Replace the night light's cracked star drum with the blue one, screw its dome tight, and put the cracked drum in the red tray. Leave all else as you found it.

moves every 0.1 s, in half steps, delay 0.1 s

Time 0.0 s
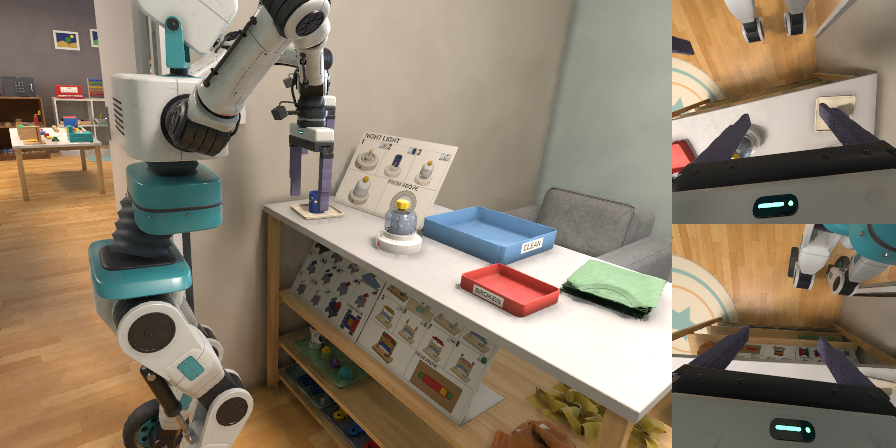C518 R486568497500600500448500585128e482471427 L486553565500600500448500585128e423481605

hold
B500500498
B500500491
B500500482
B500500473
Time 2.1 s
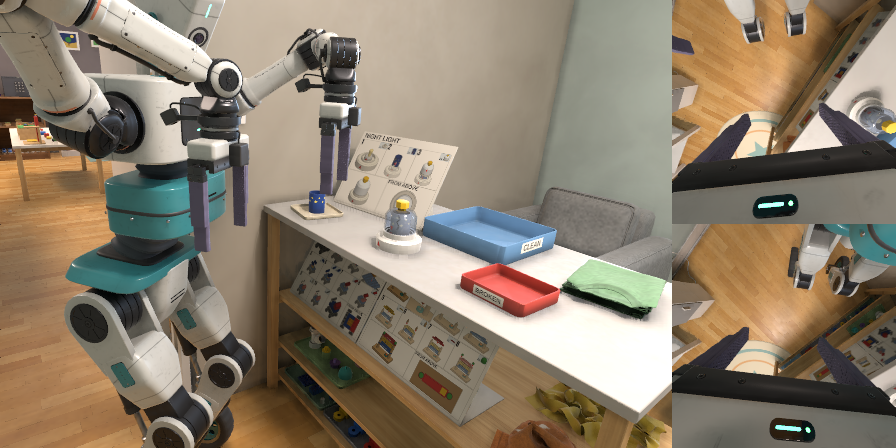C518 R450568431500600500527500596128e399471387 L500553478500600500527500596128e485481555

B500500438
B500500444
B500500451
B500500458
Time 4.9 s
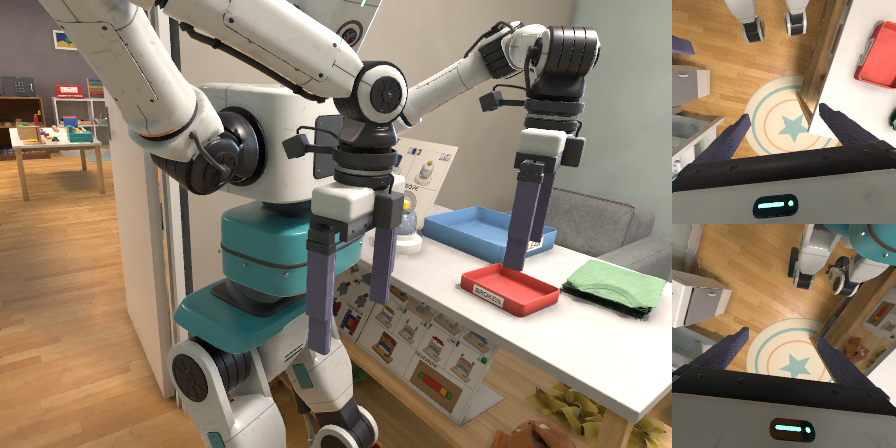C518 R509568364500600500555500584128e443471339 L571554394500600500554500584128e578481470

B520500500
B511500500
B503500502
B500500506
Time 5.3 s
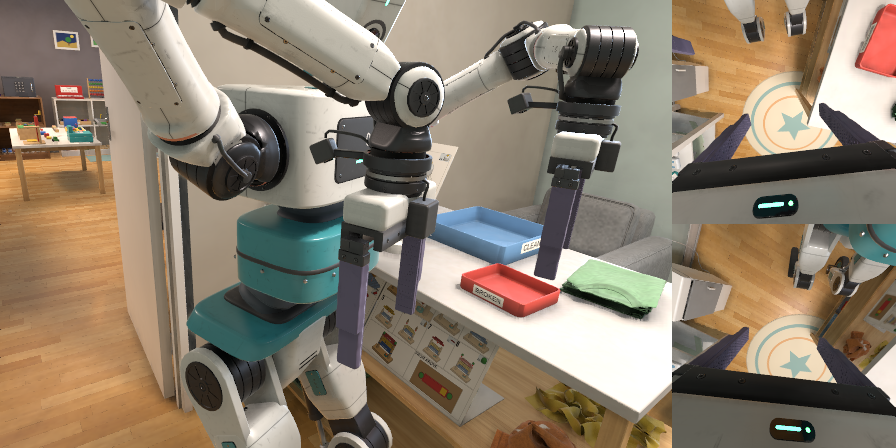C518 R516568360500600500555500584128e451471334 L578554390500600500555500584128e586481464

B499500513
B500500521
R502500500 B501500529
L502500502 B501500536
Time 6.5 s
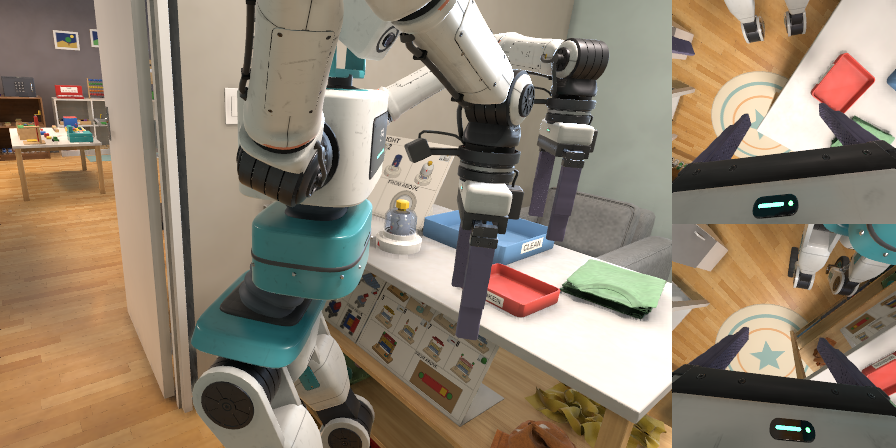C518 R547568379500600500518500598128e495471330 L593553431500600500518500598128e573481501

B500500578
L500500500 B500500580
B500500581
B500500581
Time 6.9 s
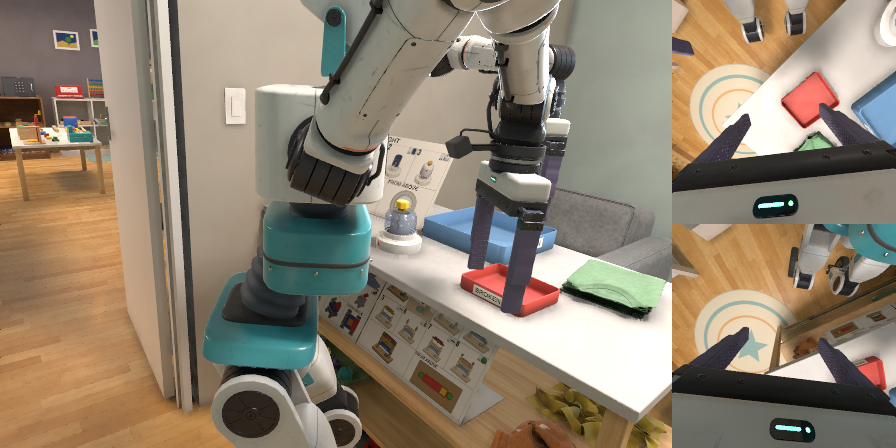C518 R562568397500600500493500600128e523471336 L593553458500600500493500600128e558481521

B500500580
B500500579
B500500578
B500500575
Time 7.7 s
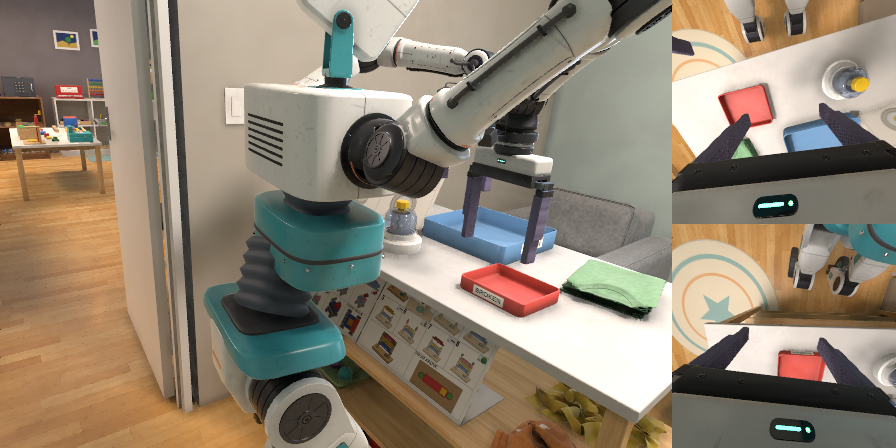C518 R576568438500600500449500586128e570471367 L576553507500600500448500586128e515481547

B500500553
B500500547
L500500498 B500500541
B500500535
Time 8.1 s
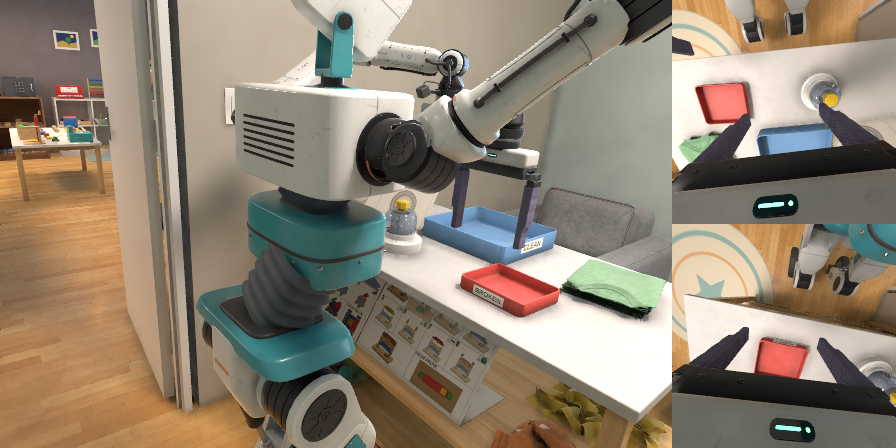C518 R577568453500600500436500576128e582471383 L566553521500600500435500576128e498481551

R500500498 B500500527
B500500520
L502500498 B500500513
hold
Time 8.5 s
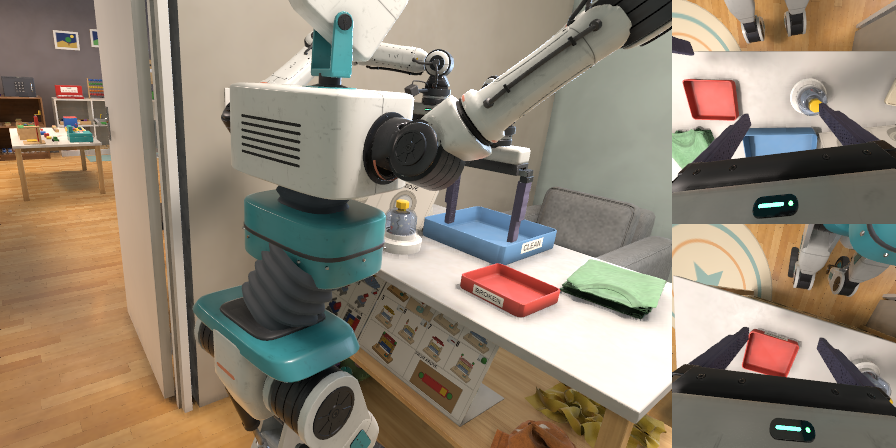C518 R576568460500600500430500572128e588471392 L560553527500600500430500571128e489481552

hold
hold
hold
hold
L491504491
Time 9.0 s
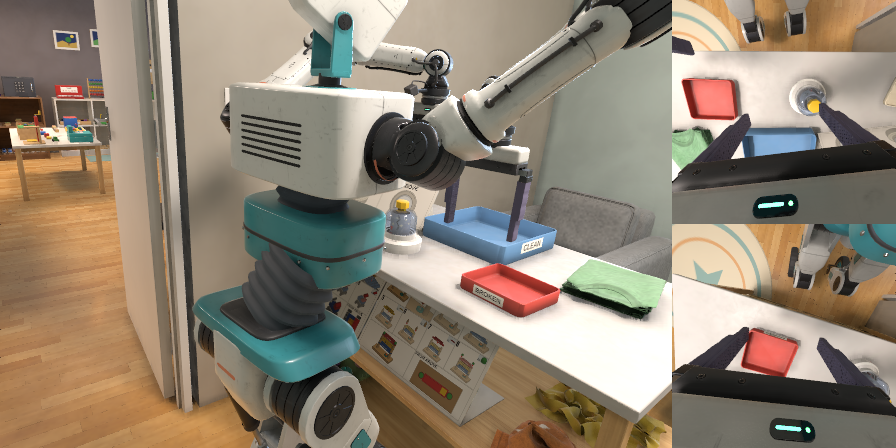C518 R576568461500600500429500571128e588471392 L560553527500600500429500571128e488481551

L478508481
L460512467
L444518451
L433522439e471480502
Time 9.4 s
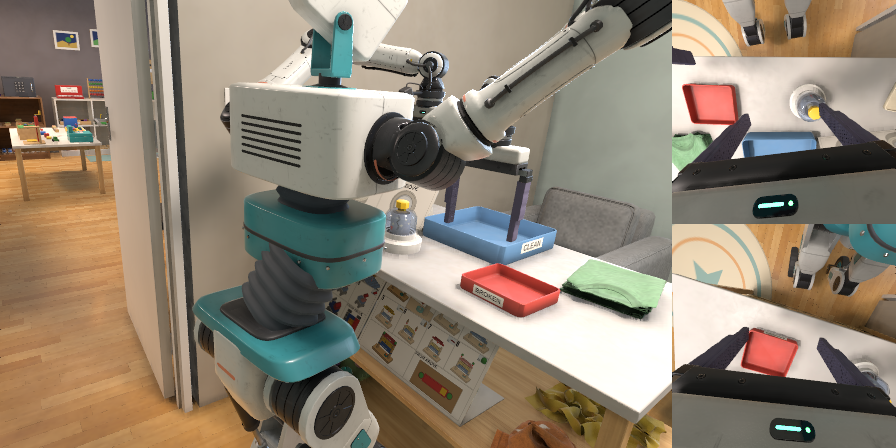C518 R576568461500600500429500571128e588471392 L556555524500600500429500571128e486480553

L426524434e472478499
L422526434e476482497
L424526434e483484494
L429524439e491484491
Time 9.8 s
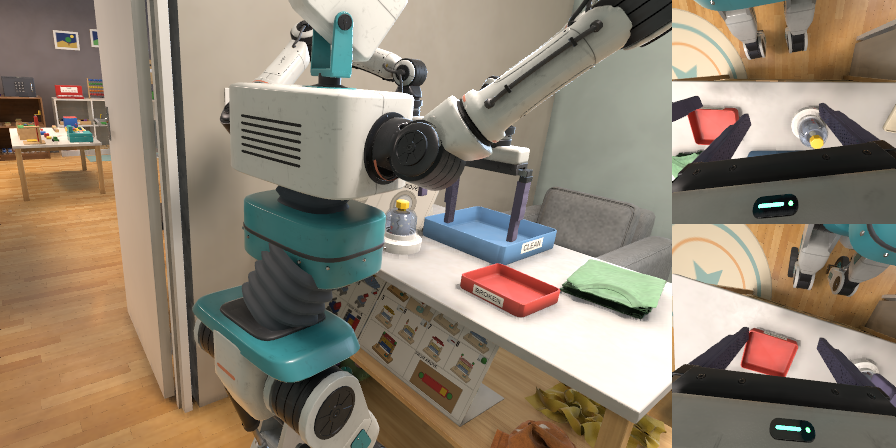C518 R576568461500600500429500571128e588471392 L541560511501600501429500571128e480475552

L438520446e495484489
L457514460e499488490
L473510476
L487506488
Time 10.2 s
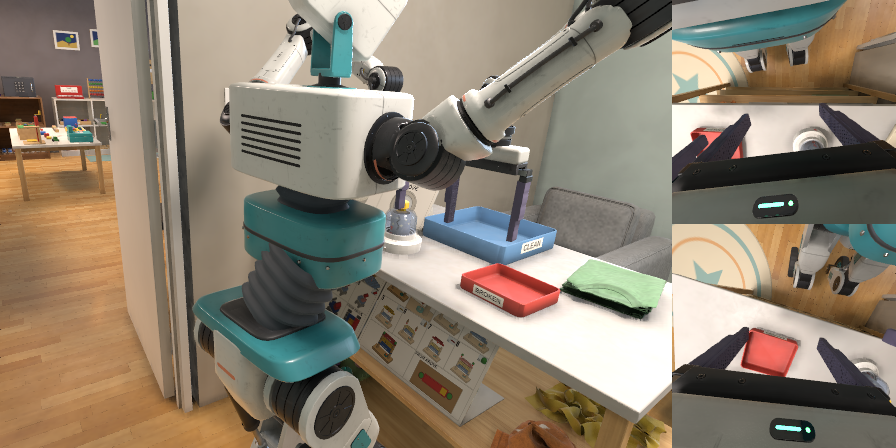C518 R576568461500600500429500571128e588471392 L525565497501600501429500571128e478472550

hold
hold
hold
L495498511
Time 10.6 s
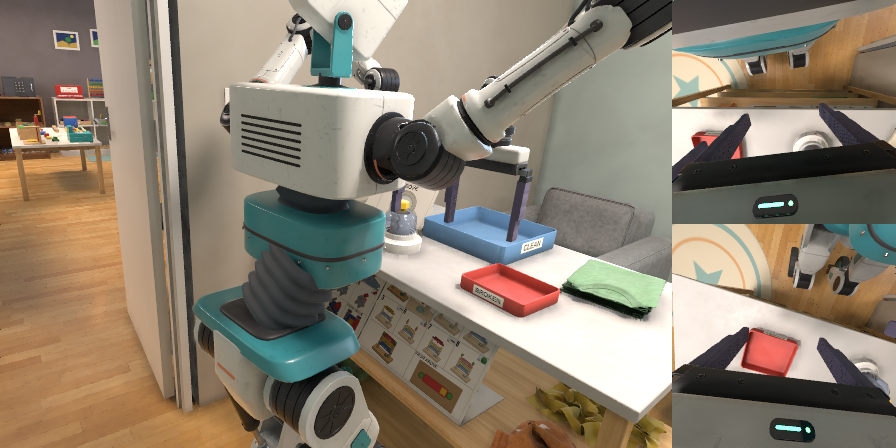C518 R576568461500600500429500571128e588471392 L524566496500600500429500571128e479471549

L487500527
L476500547
L467500566e432516542
L458500581e414522546
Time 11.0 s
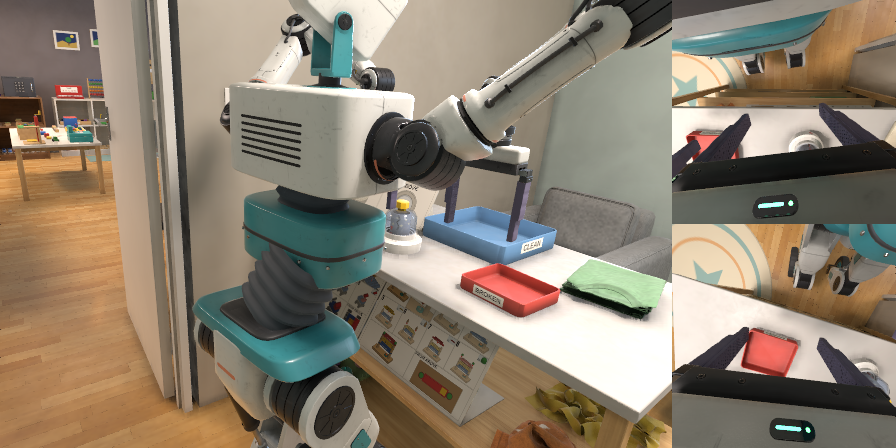C518 R576568461500600500429500571128e588471392 L521566501500600500429500571128e473473554

L455500589e404532544
L454500593e400540540
L454500593e399544532
L452500593e403546522
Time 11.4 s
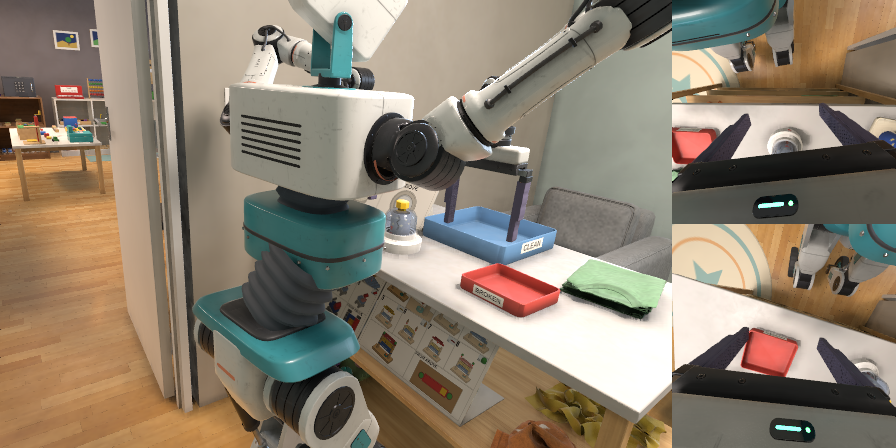C518 R576568461500600500429500571128e588471392 L511566521501600499429501571128e451481564

L452500595e408548513
L454500595e413550505
L454500595e424552499
L454498595e430552495
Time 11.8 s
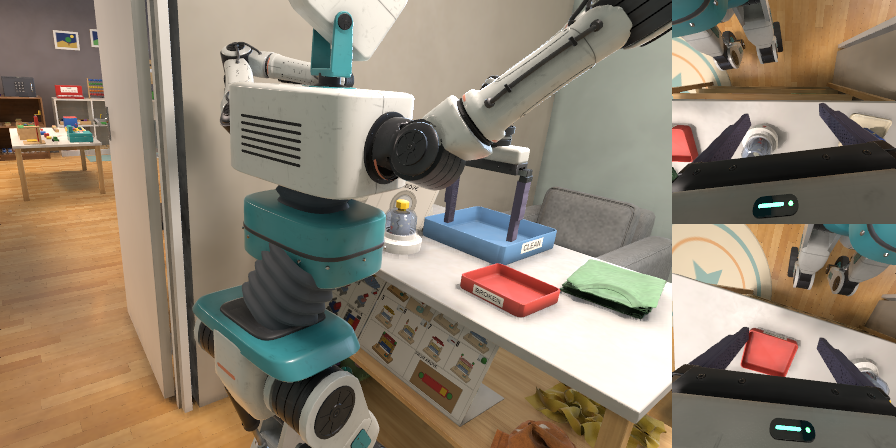C518 R576568461500600500429500571128e588471392 L500566541501600499429501571128e429492567

L454498593e438550492
L459500588e451540490
L462500578
L473498555
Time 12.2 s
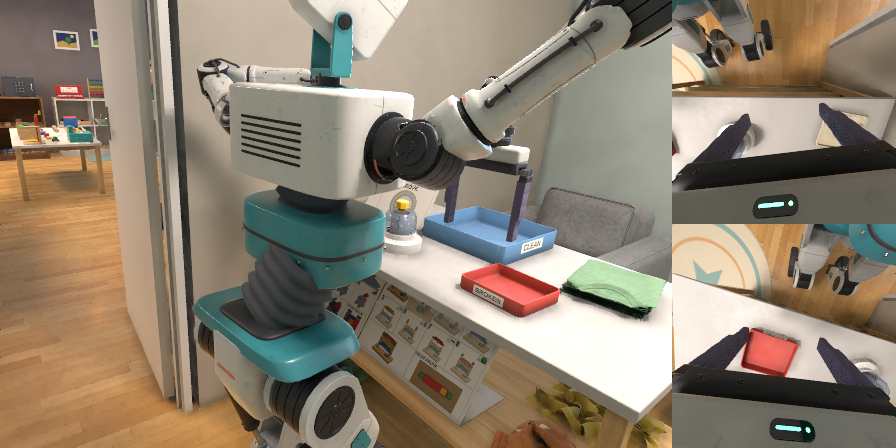C518 R576568461500600500429500571128e588471392 L491566559501600499429501571128e414504565

L484498534
L494498517
hold
hold
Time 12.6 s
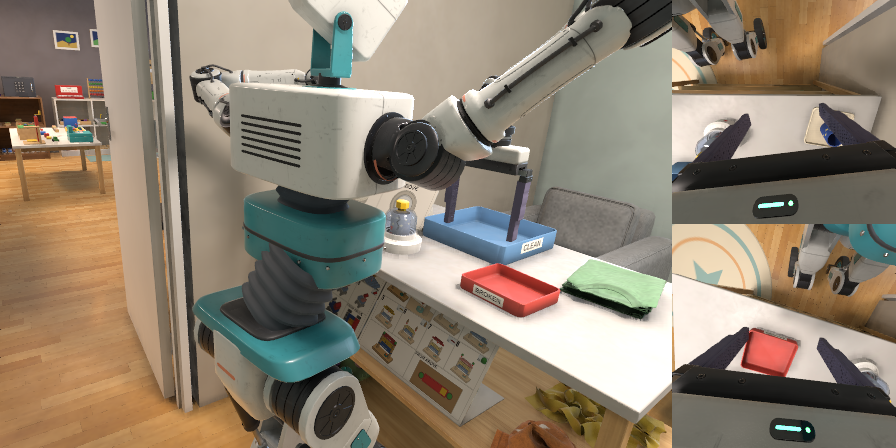C518 R576568461500600500429500571128e588471392 L485566569500600499429501571128e411508564

hold
R509502491 L510500497500502500460
R521504478500502500500 L525502493500504500460
R539508461500506500500 L544502485500508500460
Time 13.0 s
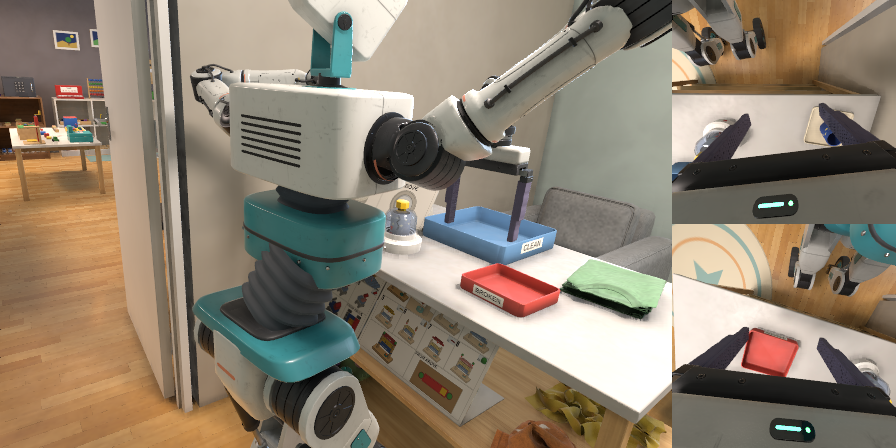C518 R577568460500600500429500571128e588472391 L486566569500600500430500571128e412507565

R555510446500508500500 L563502478500512500500
R566512436500508500500 L578504471500516500460e577452516
R574512427498508500500 L587506469500516498468e587452513
R572512426498508498500 L587504469500516498500
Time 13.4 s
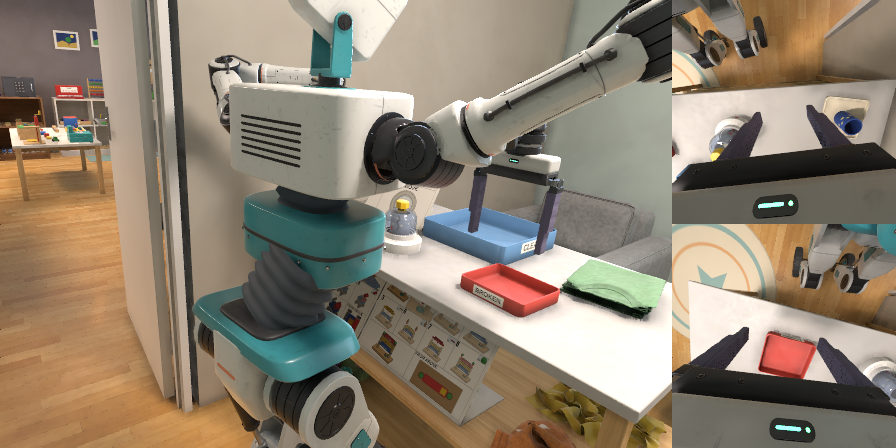C518 R588570449499600501433499575128e590484376 L499567565499600500436500577075e425498568

R569512430498508498500e484578434 L584504470500516498500
R565514434498508498500e474548450 L586506470500516498500
R562512437498508498500e466506466 L591506469500518498500
R549508450496506498500 L591504469500518498500
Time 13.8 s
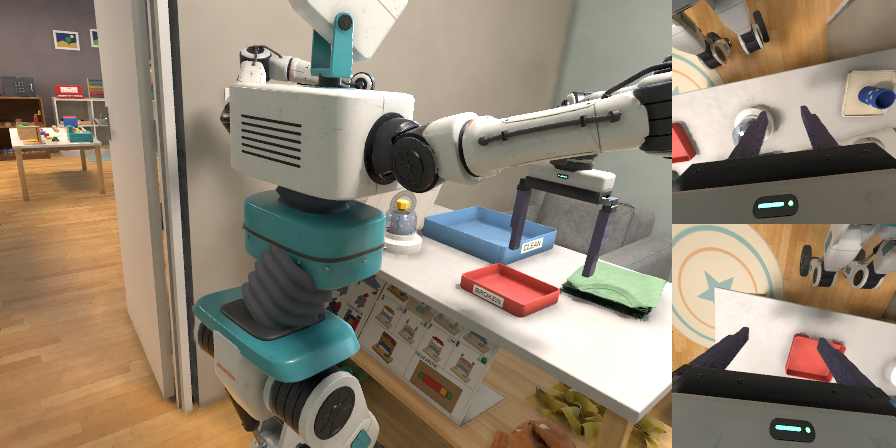C518 R603573434499600501438498578128e586500360 L519568558499600500446500584062e446492570

R530504468 L589504469500518500500
R516502484498502500500 L582504472498516498500
L572506475498514498500e569500482
L551504482500510498500
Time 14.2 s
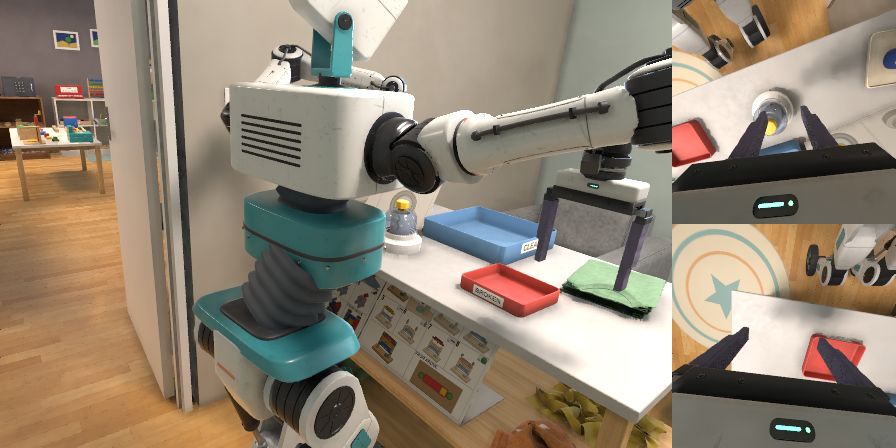C518 R611574426499600500440499580128e582498357 L539569551499600500459500591062e467491568

L532502490
L515500496500502498500
L506500499
hold
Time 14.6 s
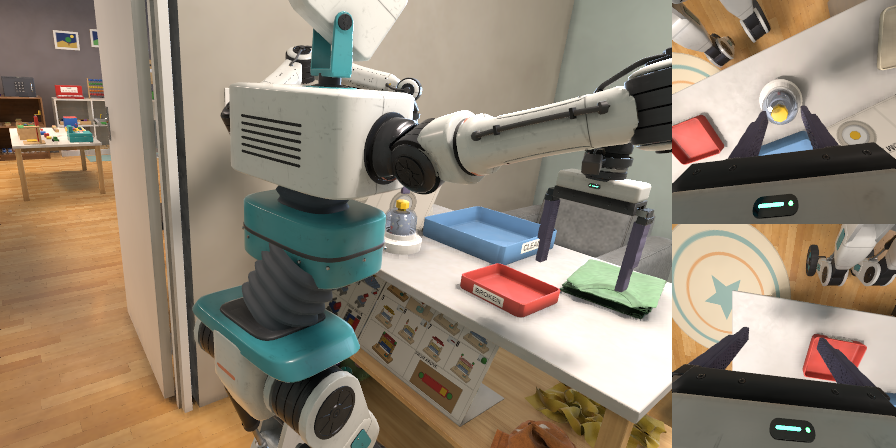C518 R611574426500600500440500580128e582498357 L547570548499600500463500593062e475491565

hold
hold
L504504499500488500500
L508510497500472500500
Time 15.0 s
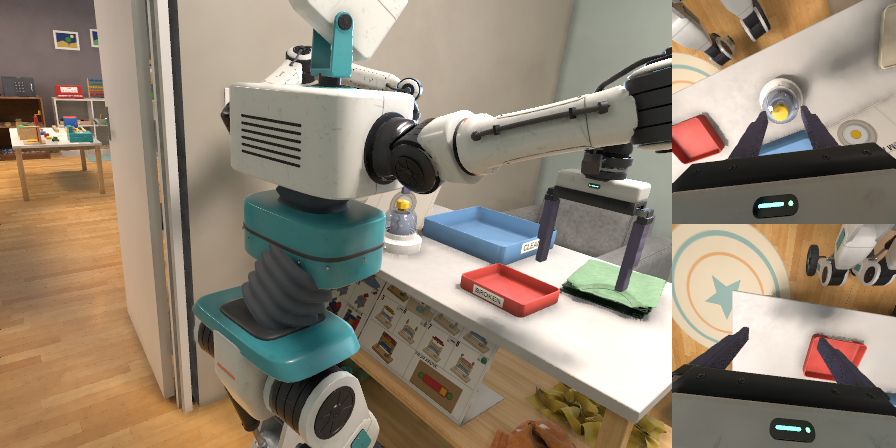C518 R611574426500600500440500580128e582498357 L547570548500600500462500592062e475491565

L513522494500458500500
L517534492500450500500
L513540496500464500500
L506540499500482500500e512508498
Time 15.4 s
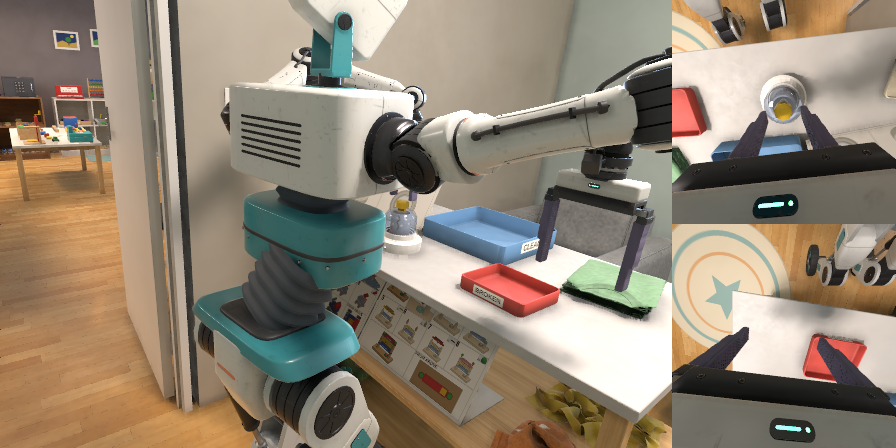C518 R611574426500600500440500580128e582498357 L550576547500600500435500576062e478492564

L502530500
L500516498500498498460
L500506500500500498460
L500502502500500500460
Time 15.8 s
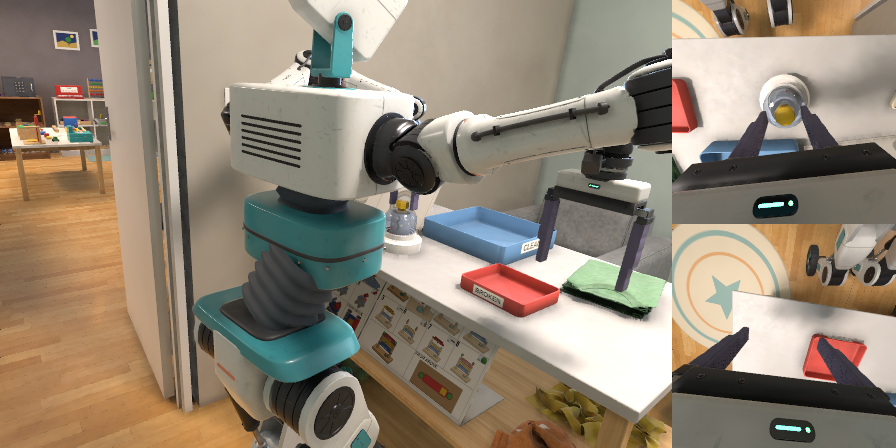C518 R611574426500600500440500580128e582498357 L551581547500600500431500572062e480493564

L500500500500500500460
L500500498500500500463
hold
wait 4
L500500498500478500500
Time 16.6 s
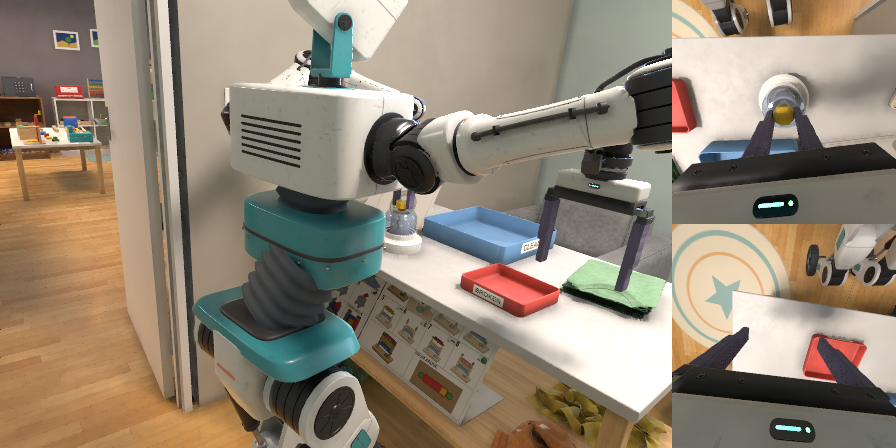C518 R611574426500600500440500580128e582498357 L550581547500600500431500572036e480493564

L500502498500450500500
L502502498500424500500
L502502496500404500500e506478487
L502500496500396500500
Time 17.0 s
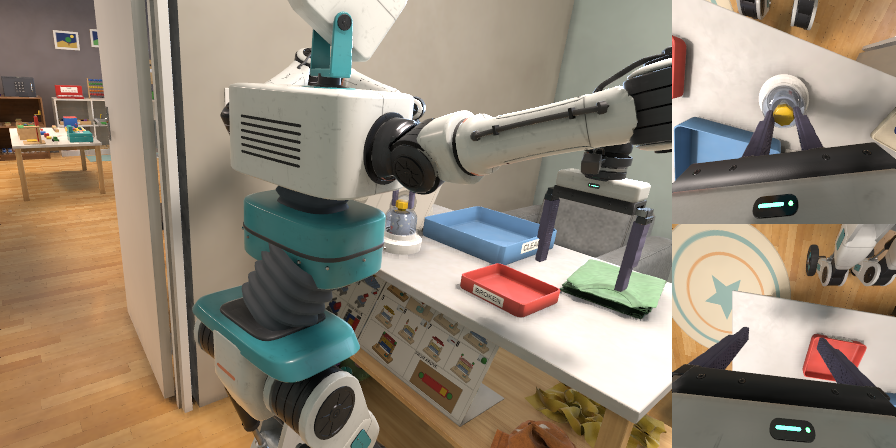C518 R611574426500600500440500580128e582498357 L550581547500600500411500545036e480492563

L502500496500396500500e506476483
L502500496498396500500
L504500499498394498500
L504500500500392498500e503488492
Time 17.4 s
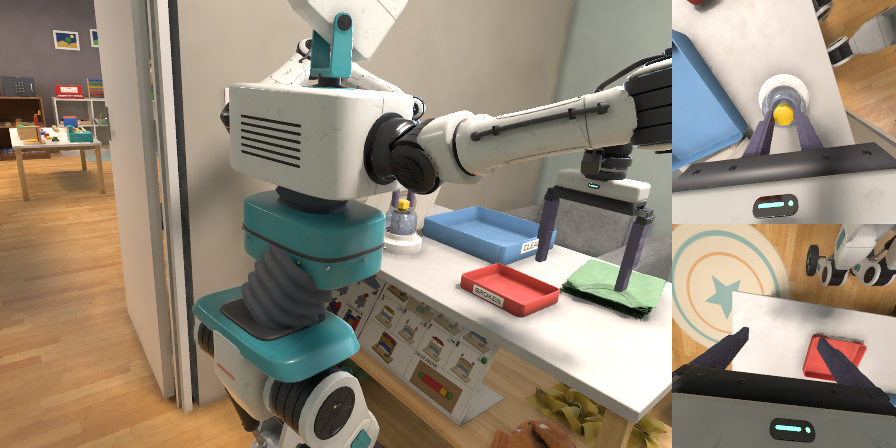C518 R611574426500600500440500580128e582498357 L550581546500600500409500458036e482487560

L501500504500392500500e502500500
L500500502500394500500e500500500
L501500504500394500500e500498498
R500500500 L501500504500394500500e500498498
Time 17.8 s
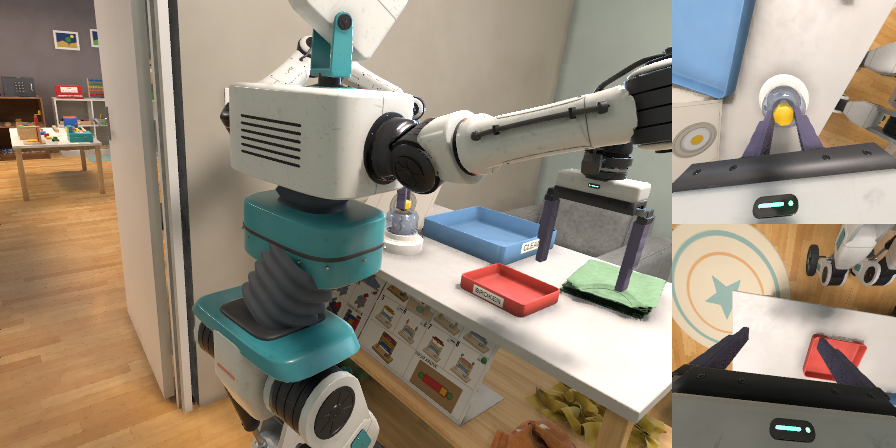C518 R611574426500600500440500580128e582498357 L550581546500600500469500405036e482485559

L501500504500394500500e500504504
L501500504500394500500
L501500506500394500500e500502500
L501500506502392500500
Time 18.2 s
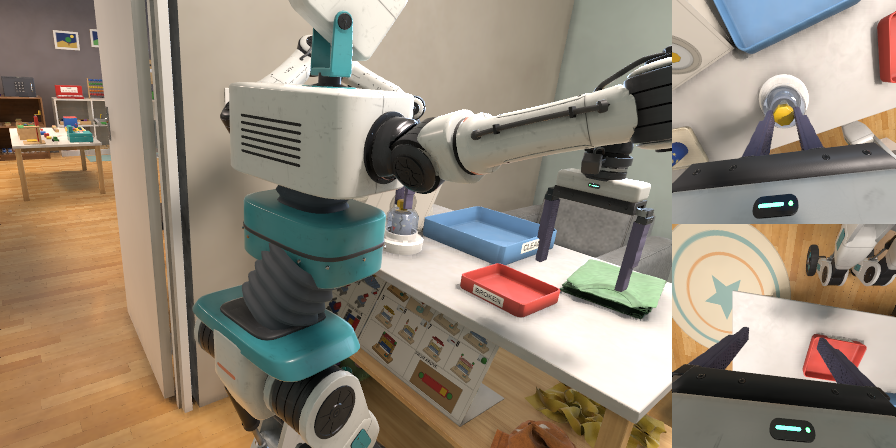C518 R611574426500600500440500580128e582498357 L551581546500600499548499412036e482485558

L499500506502392500500e498500502
L499500508502394500500e498502504
L499500508502394500500e498502502
L499500508502392502500e500498498
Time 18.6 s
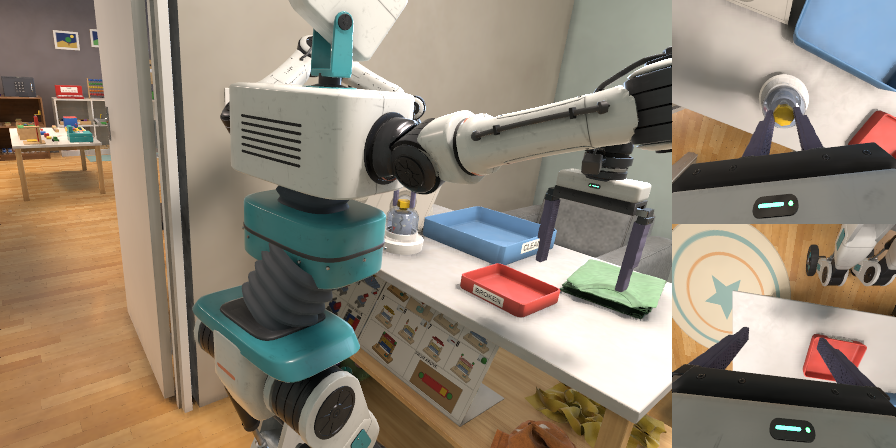C518 R611574426500600500440500580128e582498357 L551581546500600499597499475036e482485558

L497500508502394502500e500498498
L497500508502394502500e501490492
L495500507502396502500
L495500505502414502500
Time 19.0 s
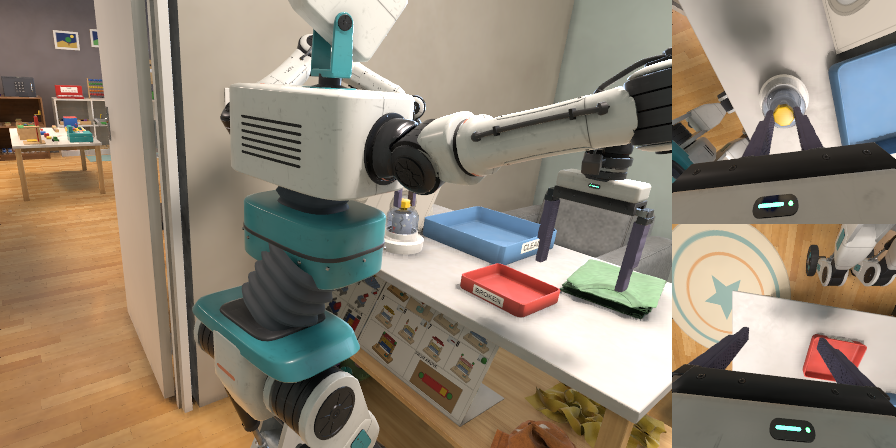C518 R611574426500600500440500580128e582498357 L551580546501600499584500554036e482484558

L495502505502438502514
L495502505502468502512
L495502505502490502500
hold
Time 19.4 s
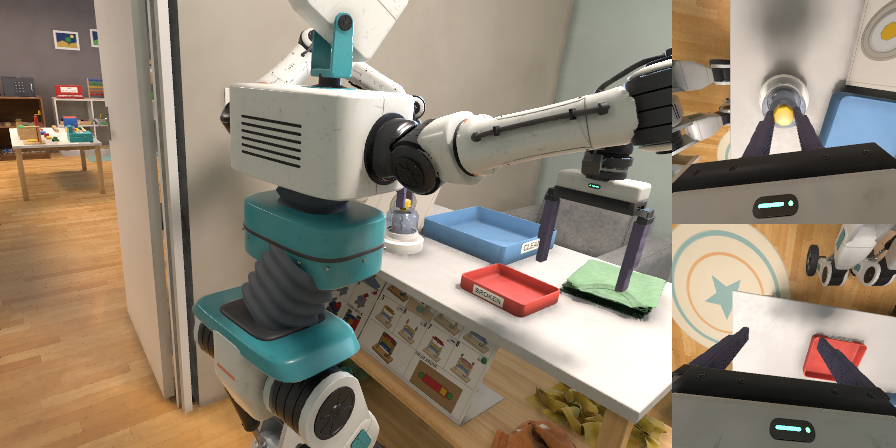C518 R611574426500600500440500580128e582498357 L551580546501600499558500581040e483481555

hold
hold
L500500500500504500500
L500500500500522500500
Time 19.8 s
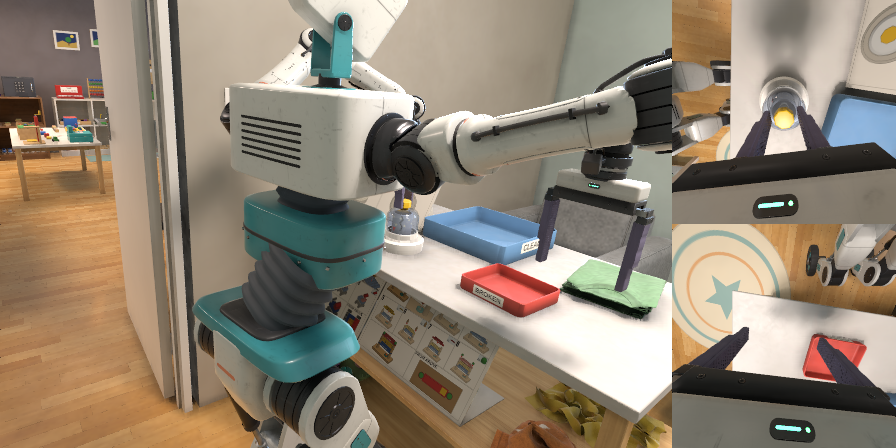C518 R611574426500600500440500580128e582498357 L551581547500600500558500582048e483481555

L500500500500544500500
L500500500500570500500
L500500502500592500500
L500500500500600500500
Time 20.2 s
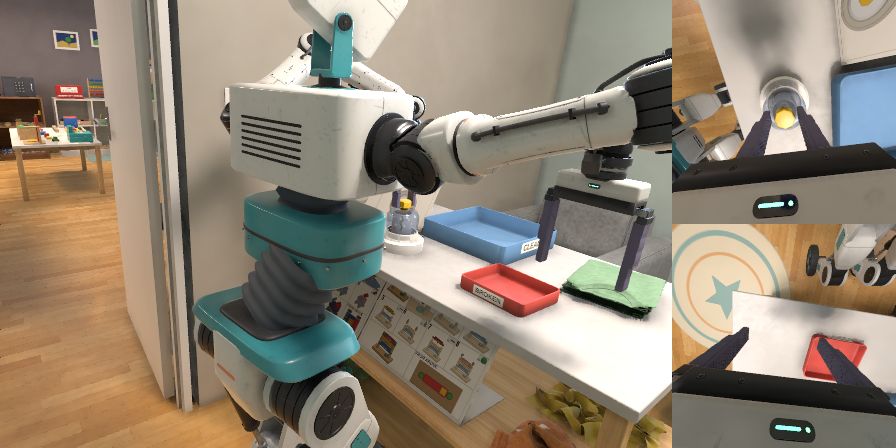C518 R611574426500600500440500580128e582498357 L551581547500600500587500550048e482483557

L500500500500600500500
L500500500500600500500
L500500500500602500500e497516512
L500500500500602500500
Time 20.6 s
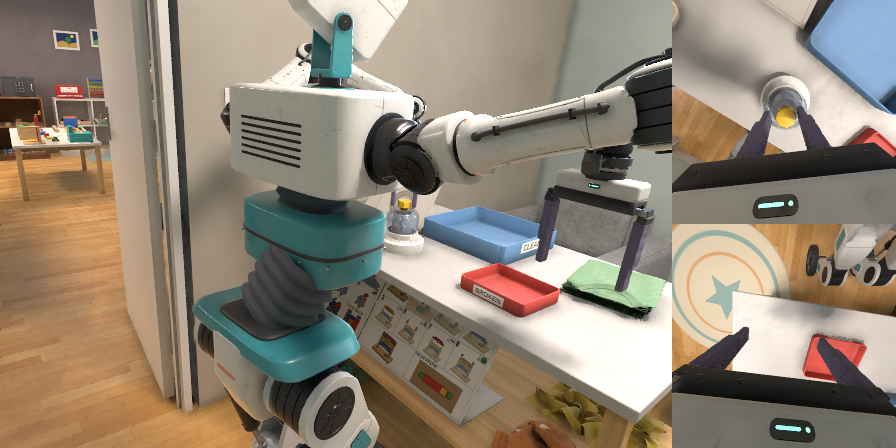C518 R611574426500600500440500580128e582498357 L551581547500600500599500484048e481489561

L500500500500602500500
L500500500500600498500
L500502500500600498500
L500500500500602500500
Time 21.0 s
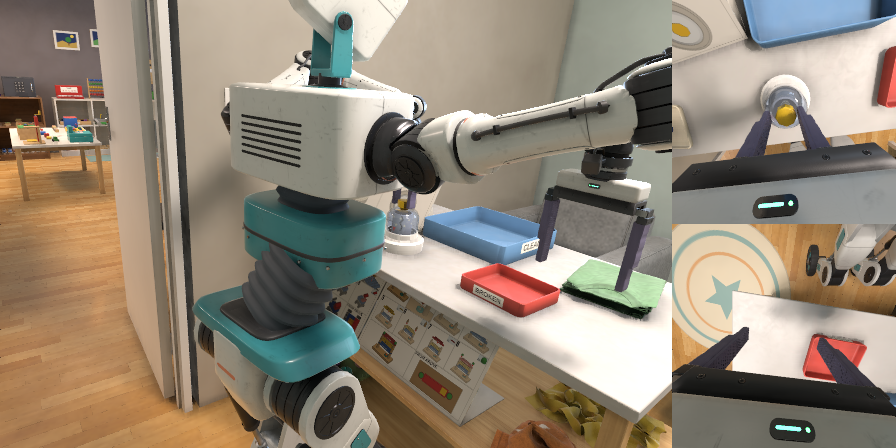C518 R611574426500600500440500580128e582498357 L551580547500600500550500414048e480493564

L500500500500602500500e499514506
L500500500500600500500
L500500500500600500500
L500500500500602500500
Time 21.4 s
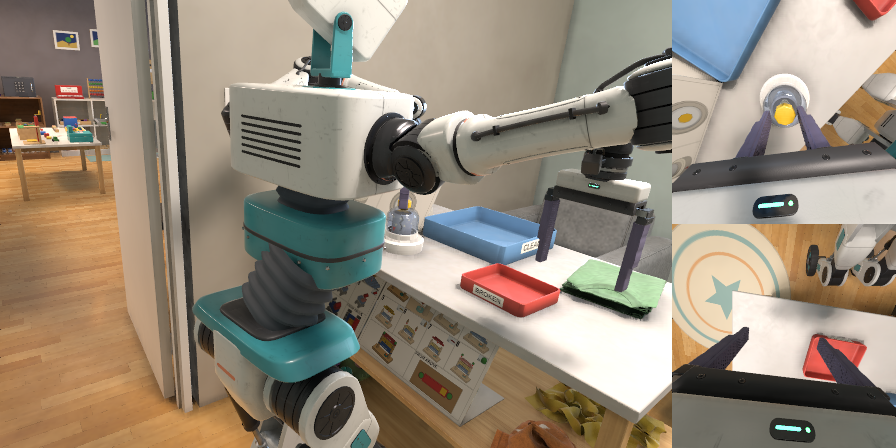C518 R611574426500600500440500580128e582498357 L551581547500600500474500403048e480497566

L500502500500602500500
L500500500500600500500e500510504
L500500500500600500500
L500500500500602500500
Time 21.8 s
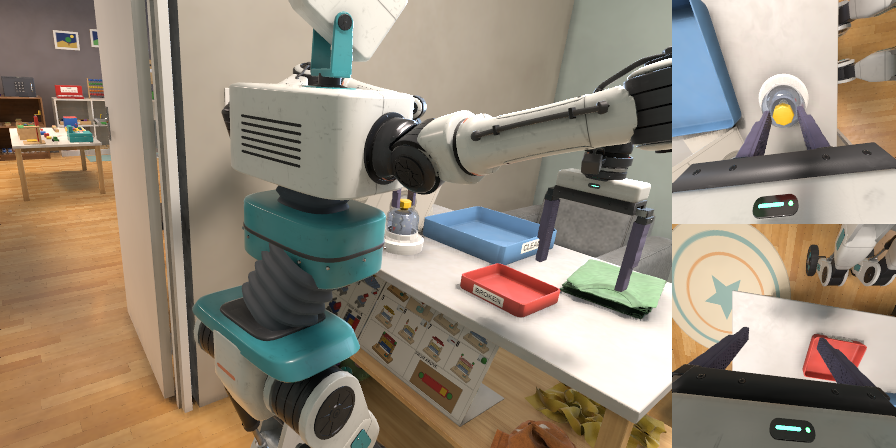C518 R611574426500600500440500580128e582498357 L551581547500600500414500450048e479501567

L500500500500602500500
L500500500500600500500e502508502
L500500500500598500500
L500502500500580500500
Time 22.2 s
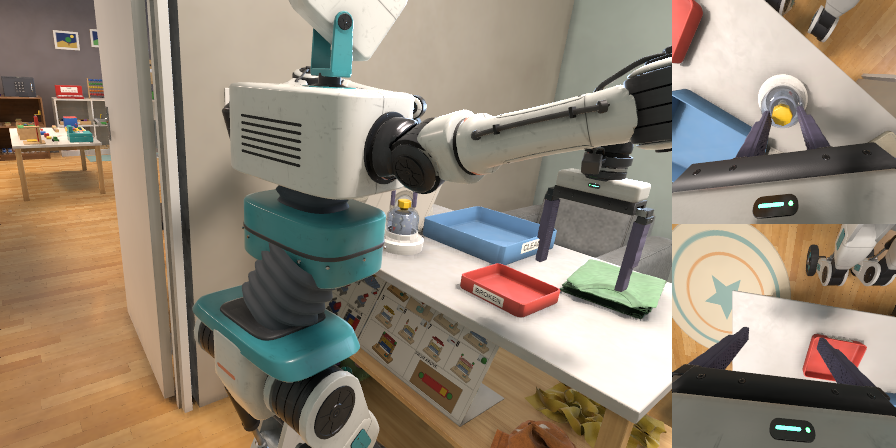C518 R611574426500600500440500580128e582498357 L551580547500600500403500525048e479504568

L500500500500556500500
L500498500502530500500
hold
hold
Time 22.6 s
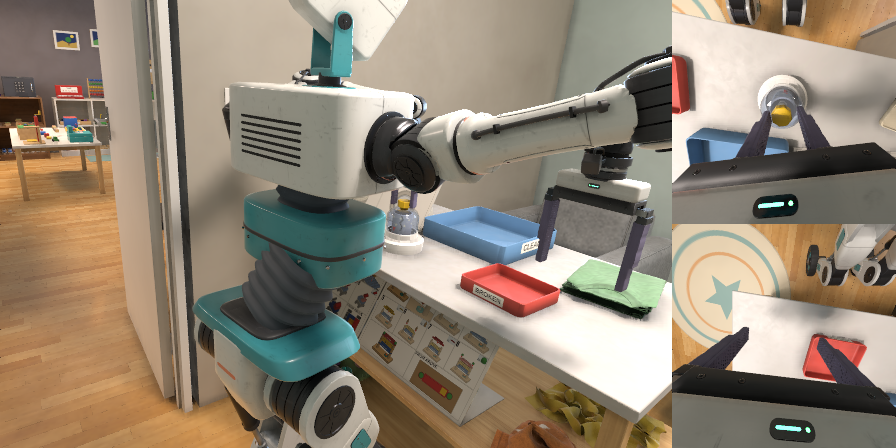C518 R611574426500600500440500580128e582498357 L551580547500600500419500558048e479505569

L500502500500500500460
L500500500500500500460
L500500500500500500460
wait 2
L496502501500498502490
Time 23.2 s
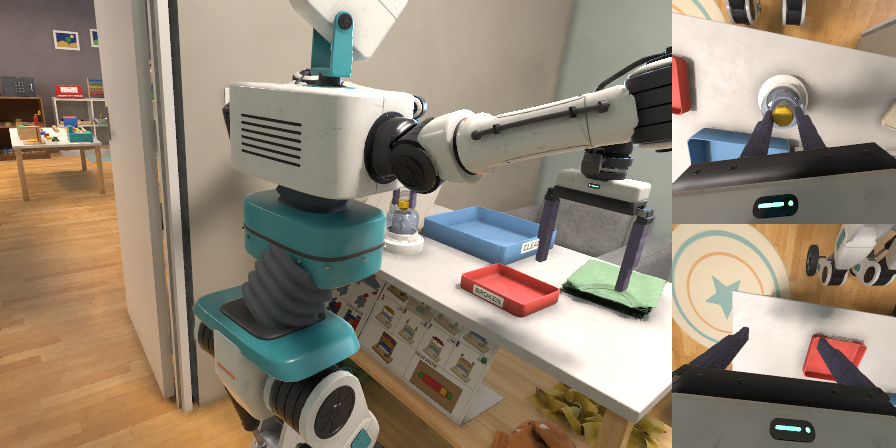C518 R611574426500600500440500580128e582498357 L551580547501600500419501558037e479505569

L496502501500498502490
L496502501500500502490
hold
hold
hold
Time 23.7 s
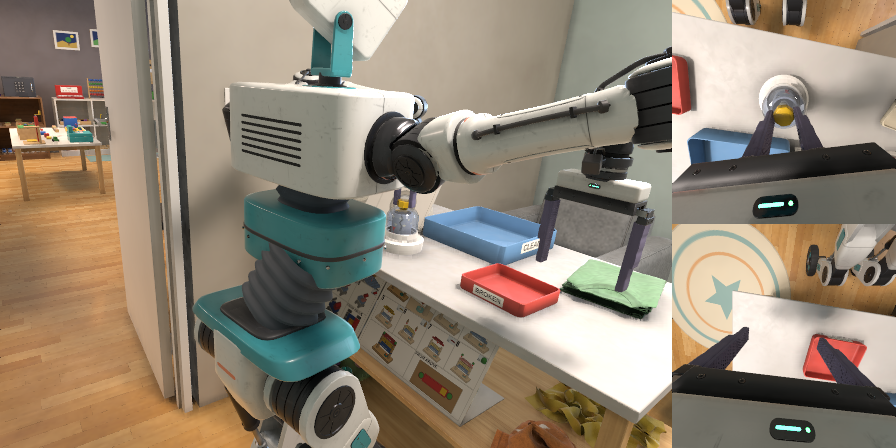C518 R611574426500600500440500580128e582498357 L551580546500600500419500558036e479505569

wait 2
L496502503500476500500
L496500503500450500500
L496500503500426502500
L496500501500408502500e501482494
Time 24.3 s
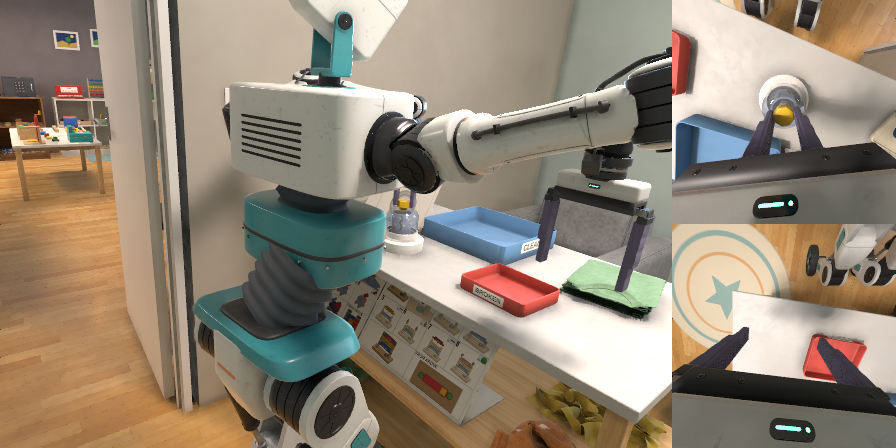C518 R611574426500600500440500580128e582498357 L551580547501600500407501536036e479505569

L496500501500398502500
L498500502500396500500
L498500502500396500500
L498500502500396500500
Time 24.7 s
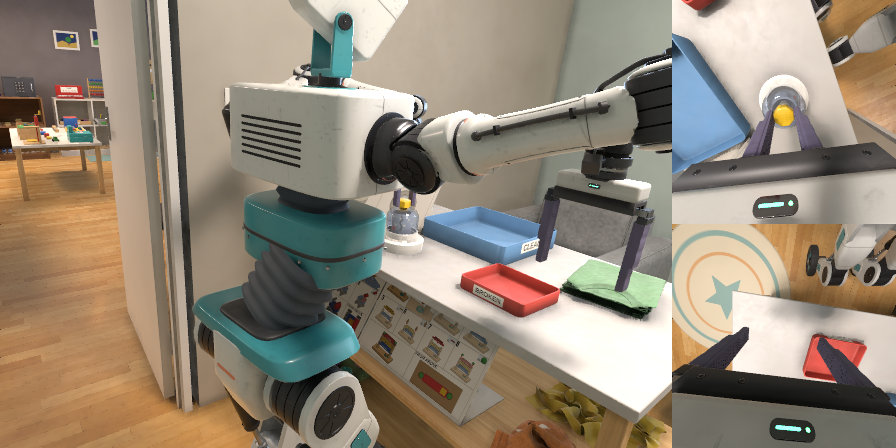C518 R611574426500600500440500580128e582498357 L551580547500600500408500460036e479502568

L498500502500396500500e499480494
L498500504500396500500
L498500504502396500500
L498500504502396502500
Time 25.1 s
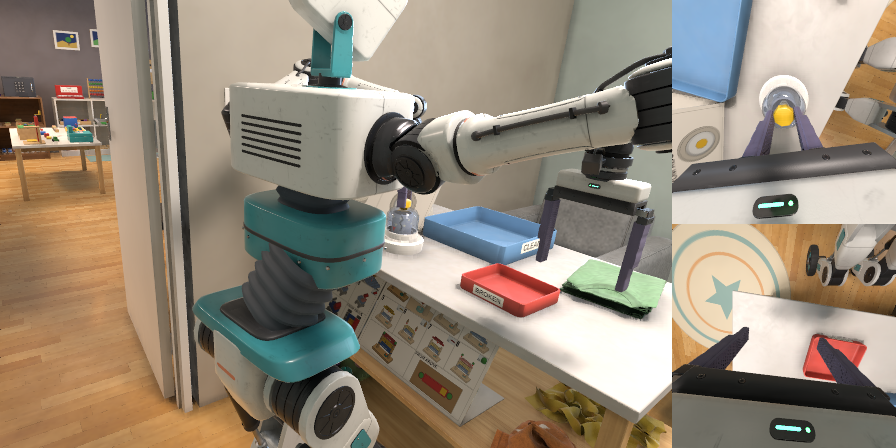C518 R611574426500600500440500580128e582498357 L551580546500600499464500407036e480499567

L498500504502394502500e501478490
L498500504502394500500
L498500504500396500500
L498500504500396502500
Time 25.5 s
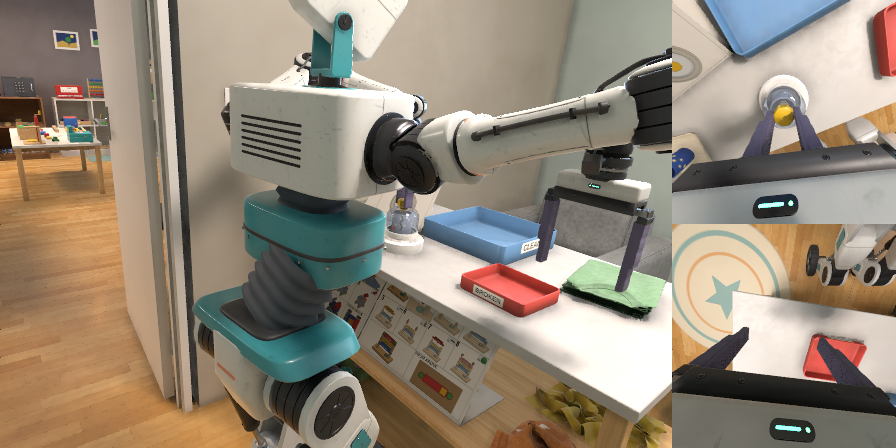C518 R611574426500600500440500580128e582498357 L551580546500600500533500405036e480495565

L498500504500396502500e504474486
L498500504502396502500
L498500504502396502500
L495500505502396502500
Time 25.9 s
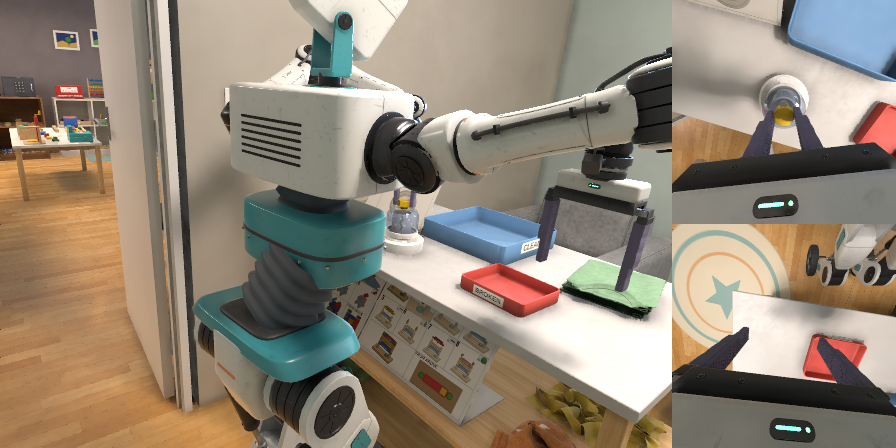C518 R611574426500600500440500580128e582498357 L551580546500600500594499466036e481490562

L495500505502396502500
L496500503502396502500
L496500503502394502500
L496500503500398502500e509472475
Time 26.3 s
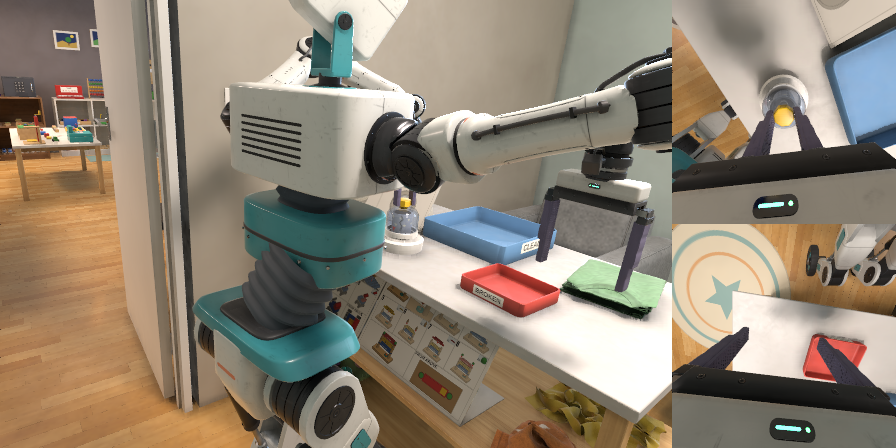C518 R611574426500600500440500580128e582498357 L551580546501600500590499543036e481485559

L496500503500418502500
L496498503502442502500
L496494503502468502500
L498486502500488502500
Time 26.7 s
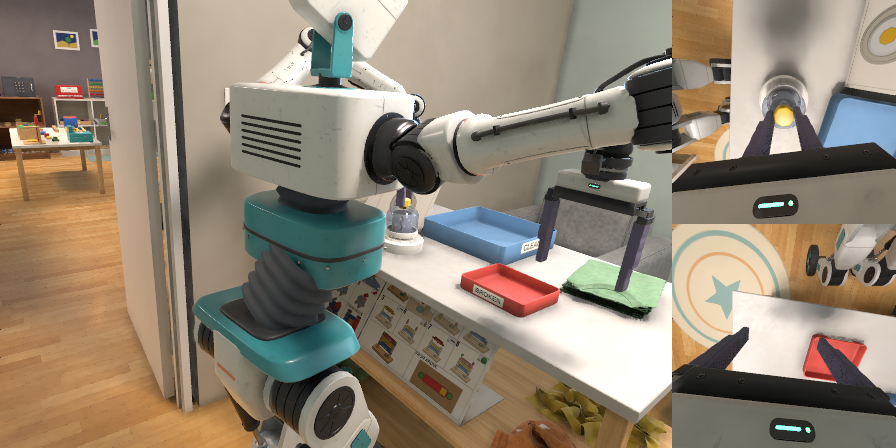C518 R611574426500600500440500580128e582498357 L551580547501600500554500584036e483481555

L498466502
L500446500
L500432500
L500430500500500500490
